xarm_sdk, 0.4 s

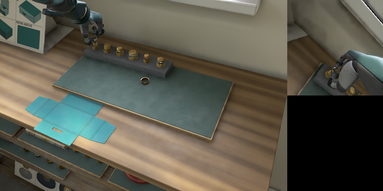R 677 120 61, 0 0 -100, 99 17 0, 7, tips 18 31 106, 18 62 108, 6 45 65. Camera 170 -525 584, 53 46 -71, 62 -79 -5
arm.set_servo_cartesian([677.3, 119.7, 61.2, -179.7, 0.1, 99.7])
arm.set_gripper_position(65)
arm.move_thumb(17.7, 30.8, 106.3)
arm.move_index(18.3, 61.7, 108.4)
arm.move_middle(6.5, 44.6, 65.0)

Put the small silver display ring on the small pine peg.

arm.set_servo_cartesian([676.7, 119.4, 58.4, -179.8, 0.2, 99.7])
arm.set_gripper_position(28)
arm.move_thumb(17.4, 32.3, 105.1)
arm.move_index(18.9, 57.4, 105.8)
arm.move_middle(6.5, 44.6, 65.6)
